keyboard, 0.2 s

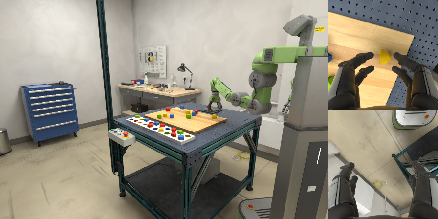R 1101 434 1553, 0 100 0, -99 0 -11, 126, tips 18 -74 147, 18 74 147, -18 74 147, -18 -74 147. L 433 436 1573, 3 100 5, 82 0 -57, 44, tips 19 30 146, 18 -30 146, -18 -30 146, -18 30 146. Base. Camera 523, 0 25 97, 100 1 0

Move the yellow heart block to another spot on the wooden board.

L> f11 s1
